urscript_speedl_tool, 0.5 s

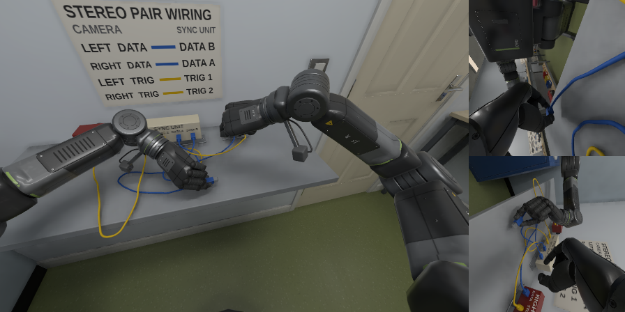R 3 263 399, -17 71 68, -97 0 -25, 10, tips 15 29 124, 15 65 125, 6 44 74, -10 40 66, -22 39 60. L -70 358 309, 70 64 31, -40 0 92, 2, tips 15 -36 124, 15 -62 126, 7 -44 65, -10 -41 57, -21 -40 52. Base. Camera 396, 2 66 76, 100 -2 0

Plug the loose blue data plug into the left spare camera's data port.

speedl(in_tool([0.000, 0.000, 0.000, 0.00, 0.00, 0.00]), a=5) # right
rq_move(229) # right
set_thumb([0.000, 0.000, 0.000]) # right
set_index([0.000, 0.000, 0.000]) # right
set_middle([0.000, 0.000, 0.000]) # right
set_ring([0.000, 0.000, 0.000]) # right
set_little([0.000, 0.000, 0.000]) # right
speedl(in_tool([-0.016, 0.040, -0.028, -0.26, 0.00, -0.26]), a=5) # left
rq_move(255) # left
set_thumb([0.000, 0.000, 0.000]) # left
set_index([0.000, 0.000, 0.000]) # left
set_middle([0.000, -0.002, -0.005]) # left
set_ring([-0.002, -0.001, -0.001]) # left
set_little([-0.001, -0.003, -0.003]) # left
set_base([0.000, 0.000, 0.000])
